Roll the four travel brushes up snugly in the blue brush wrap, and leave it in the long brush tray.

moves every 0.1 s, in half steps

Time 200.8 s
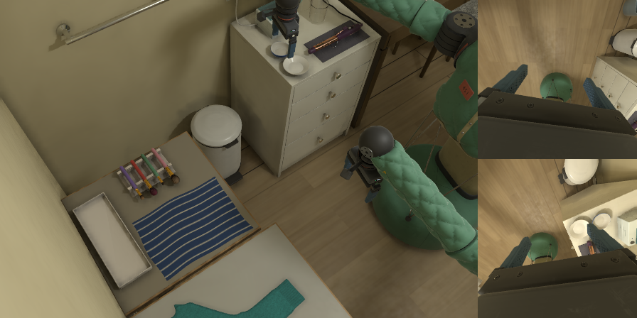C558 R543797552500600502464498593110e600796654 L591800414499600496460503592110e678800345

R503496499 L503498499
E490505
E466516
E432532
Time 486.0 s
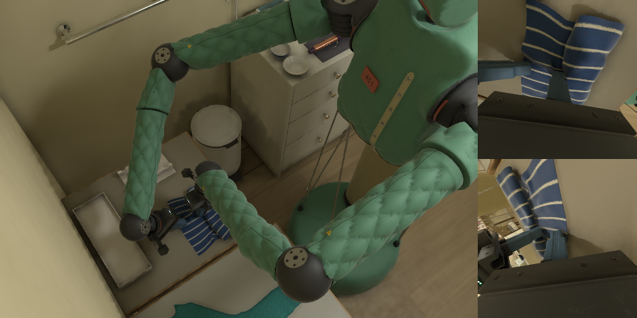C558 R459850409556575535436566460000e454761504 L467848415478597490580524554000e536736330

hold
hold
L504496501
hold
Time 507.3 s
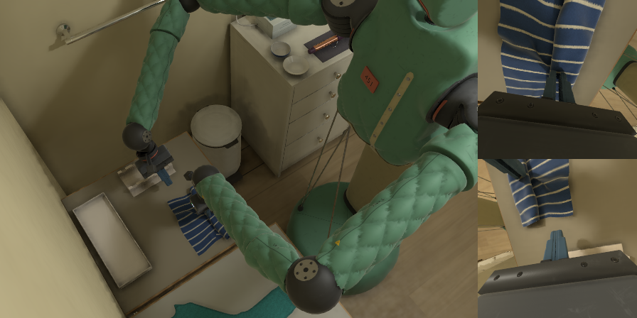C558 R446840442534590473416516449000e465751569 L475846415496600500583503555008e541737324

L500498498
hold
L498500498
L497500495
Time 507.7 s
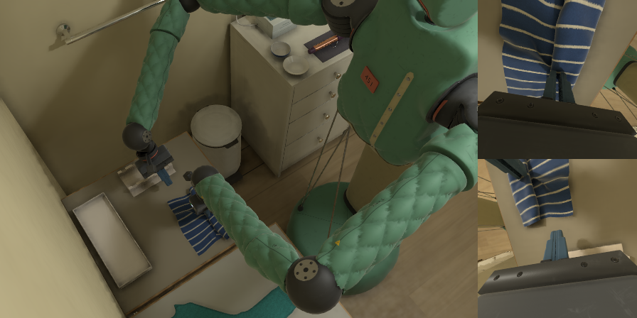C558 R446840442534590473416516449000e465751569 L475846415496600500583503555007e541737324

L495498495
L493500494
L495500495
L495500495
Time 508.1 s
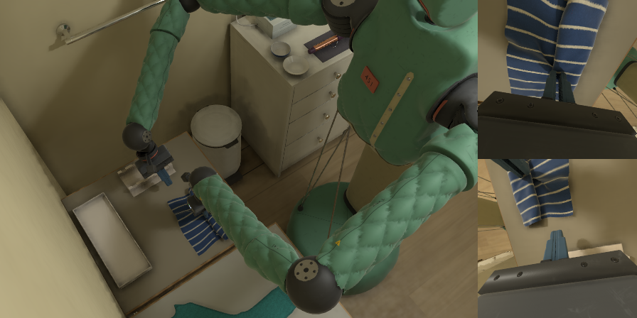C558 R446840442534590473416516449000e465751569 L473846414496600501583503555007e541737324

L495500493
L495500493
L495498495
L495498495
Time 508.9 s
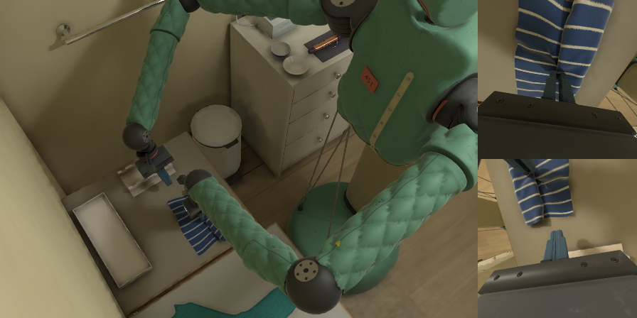C558 R446840442534590473416516449000e465751569 L470846412497600501583503555008e541737324

L495498495
L497500495
hold
hold
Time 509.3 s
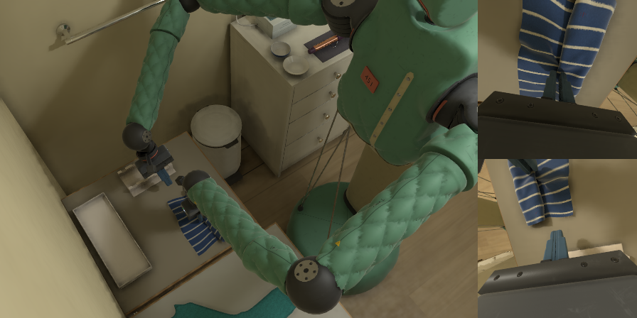C558 R446840442534590473416516449000e465751569 L469846411497600501583503555008e541737324

hold
L502492498
L502486498
L504482501
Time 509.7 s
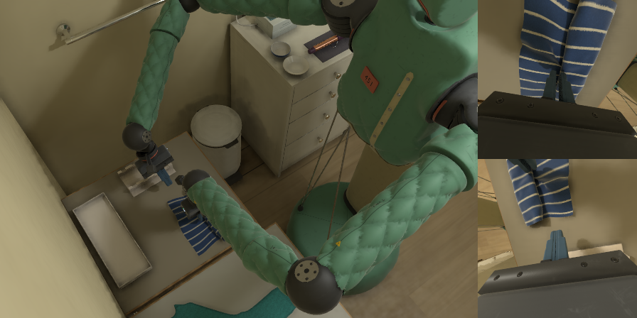C558 R446840442534590473416516449000e465751569 L469845411496600500583503555008e541737324

L506478501
L513476505
L520480511
L527486516
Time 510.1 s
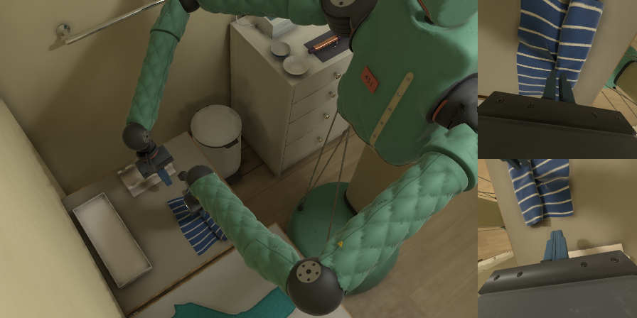C558 R446840442534590473416516449000e465751569 L472841412496600500583503556008e541735323

L531490517
L531496517e497504505
L527502514e496508507
L522506513e496512507
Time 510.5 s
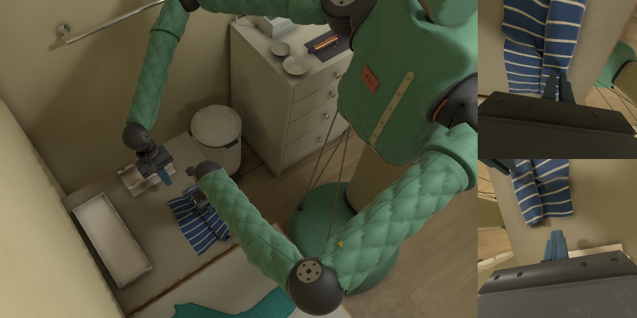C558 R446840442534590473416516449000e465751569 L478841416496600500583503556008e541734323

L517506508e496514507
L509502504e497510505
hold
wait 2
L504500499
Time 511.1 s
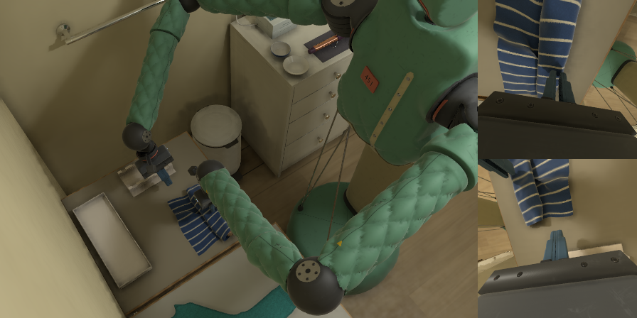C558 R446840442534590473416516449000e465751569 L479842417496600500583503555008e541735323

L504504501
L502506500
L502506500
L502506500
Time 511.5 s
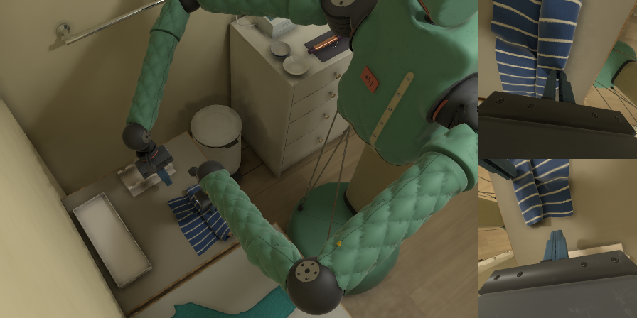C558 R446840442534590473416516449000e465751569 L479844417496600500583503555008e541736323

L504504501
L504504499
L502504498
L502502498
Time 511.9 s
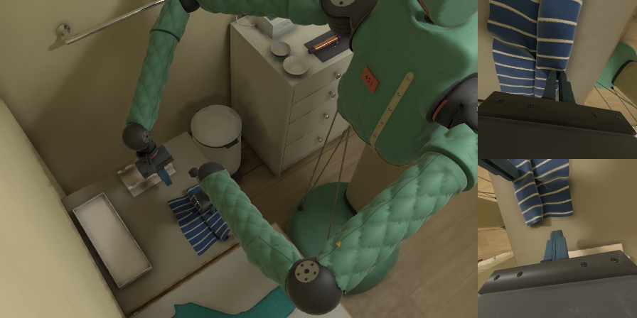C558 R446840442534590473416516449000e465751569 L479845417496600500583503555008e541737324

L502504498
hold
hold
hold
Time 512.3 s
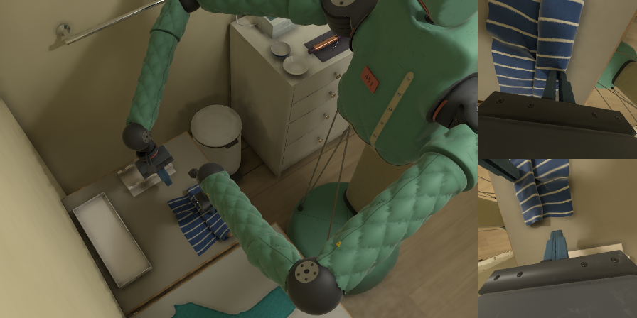C558 R446840442534590473416516449000e465751569 L479846417496600500583503556008e541738324

hold
hold
L504500501
L502500500
L500498498
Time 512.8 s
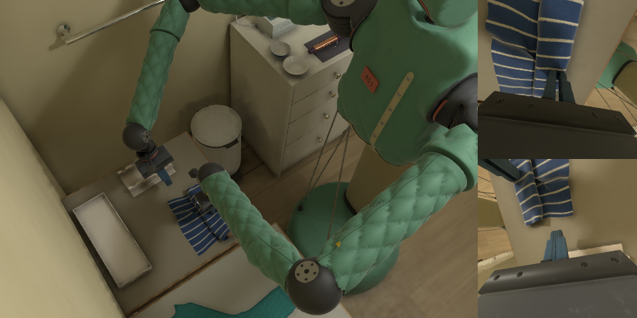C558 R446840442534590473416516449000e465751569 L479846417496600500583503555008e541738324

L498498498
L498500498
L497500495
L495498495
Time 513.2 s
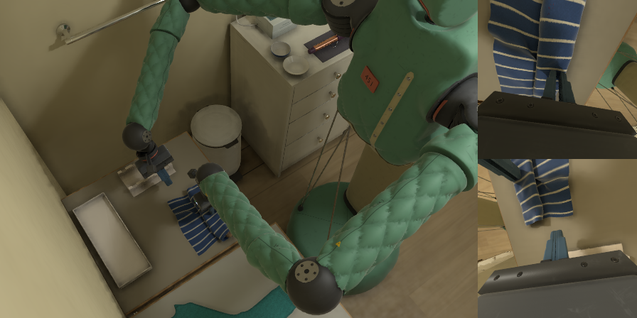C558 R446840442534590473416516449000e465751569 L478846416497600500583503556008e541738324

L495498495
L495500495
L495500493
L495500493
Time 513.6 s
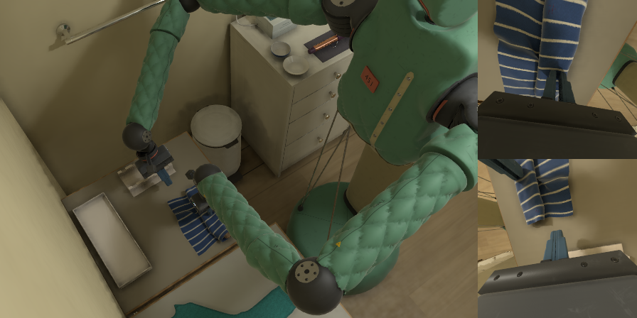C558 R446840442534590473416516449000e465751569 L477846416497600500583502555008e541738324

L493500494
L493498494
L495498495
L495500493
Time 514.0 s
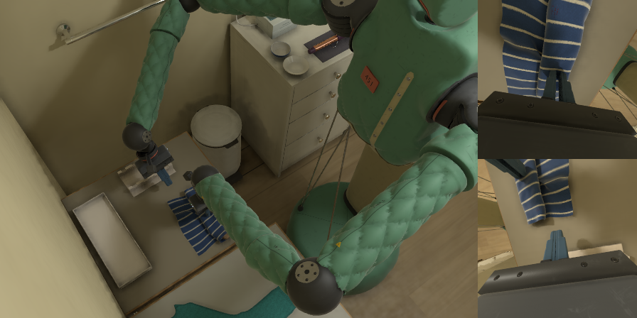C558 R446840442534590473416516449000e465751569 L475846414497600500583503556008e541738324

L495500493
L495498495
L495500495
L495500493
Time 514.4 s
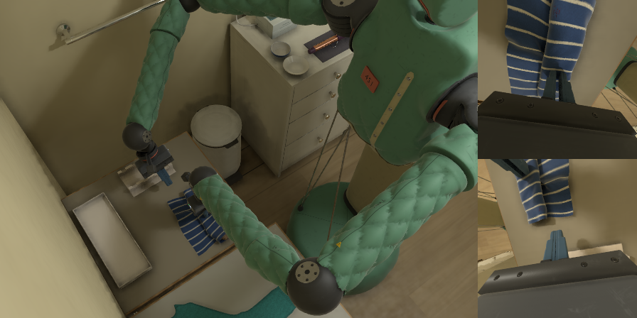C558 R446840442534590473416516449000e465751569 L473846414497600501583503555008e541738324

L495500493
L495500495
L495498495
L495498495
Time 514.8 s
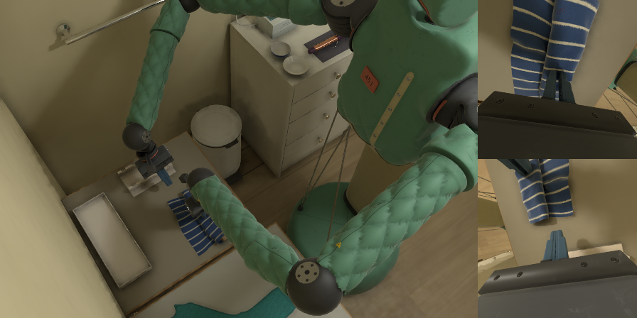C558 R446840442534590473416516449000e465751569 L472846412497600500583503556008e541738324

L495498495
L495498495
L495498495
L497498495
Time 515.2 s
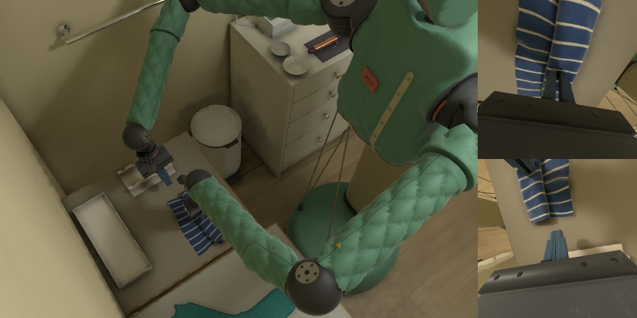C558 R446840442534590473416516449000e465751569 L470846411497600500583503555008e541738324

L498498498
L500498498
hold
hold
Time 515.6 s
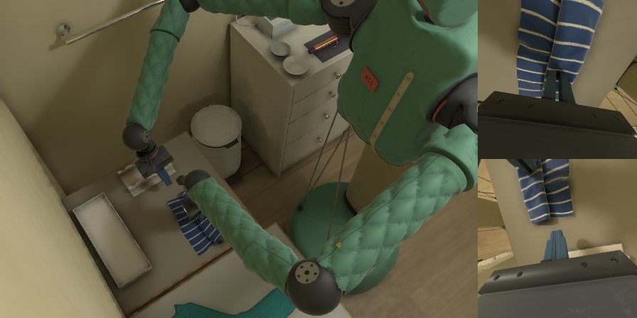C558 R446840442534590473416516449000e465751569 L470846411497600500583503556008e541738324

L502498498
L500498498
L498500498
L498500498
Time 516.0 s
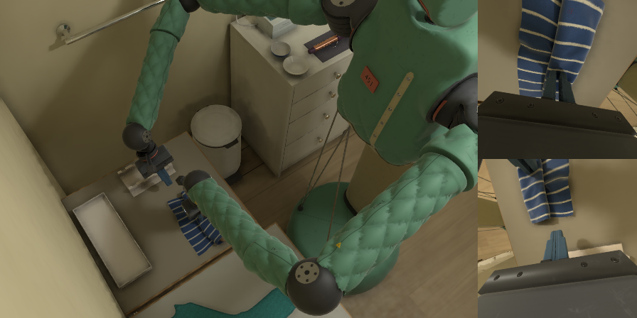C558 R446840442534590473416516449000e465751569 L469846411496600500583503556008e541738324

L497498495
L495500495
L495500495
L495498495
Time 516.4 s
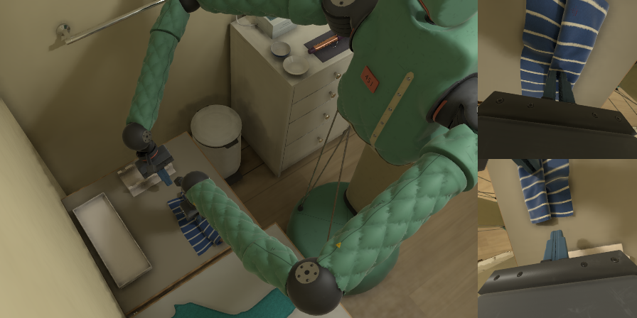C558 R446840442534590473416516449000e465751569 L468847410496600501583503555007e541739324

L495498495
L495498495
L495500495
L495500495
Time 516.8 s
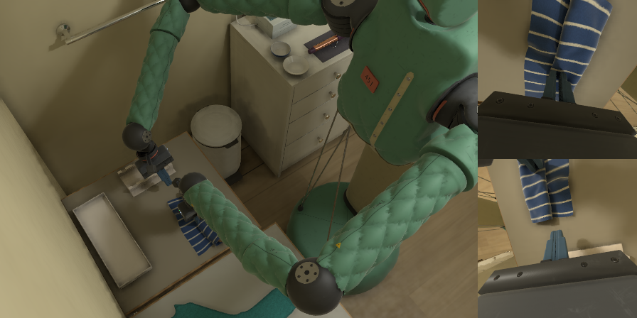C558 R446840442534590473416516449000e465751569 L466847409496600501583503555007e541739324

L495498495
L495498495
L495498495
L497500495
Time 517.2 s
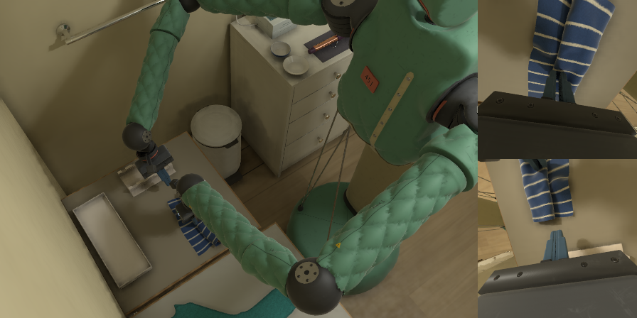C558 R446840442534590473416516449000e465751569 L465847408496600501583503555008e541739324

L497500495
L495498495
L495500493
L495500493
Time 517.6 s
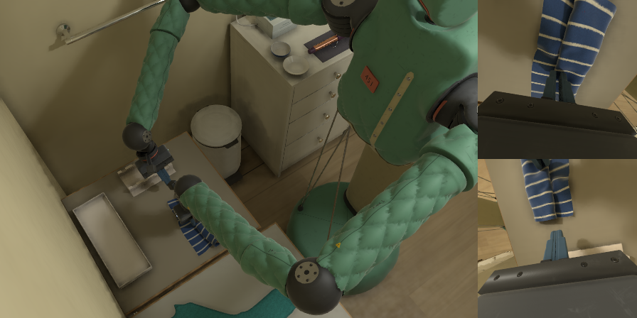C558 R446840442534590473416516449000e465751569 L463847407496600501583503555008e541739324

L495498495
L495500495500500500500
L497500495
hold
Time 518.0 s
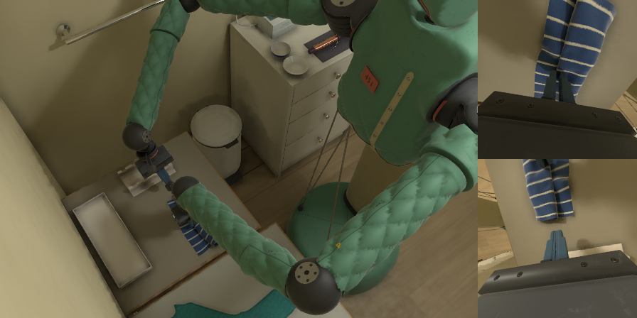C558 R446840442534590473416516449000e465751569 L461846406497600501583502555008e541739324

hold
hold
hold
hold
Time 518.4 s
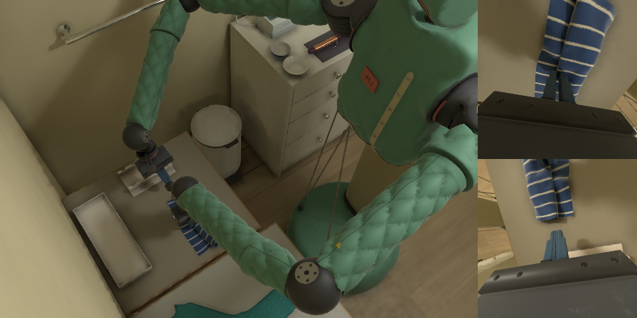C558 R446840442534590473416516449000e465751569 L461846406497600501583502555008e541739324

hold
hold
hold
L502496498
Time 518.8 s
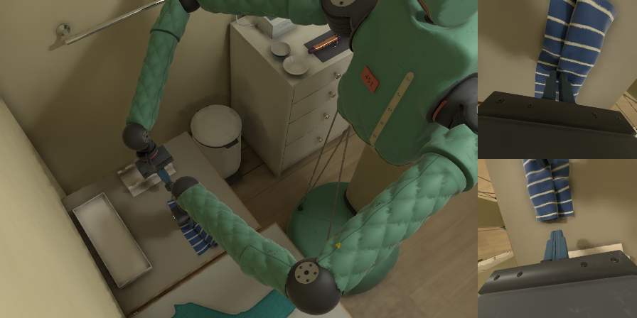C558 R446840442534590473416516449000e465751569 L461846406497600501583502555008e541739324

L504492499
L504488499
L504482499
L505476503
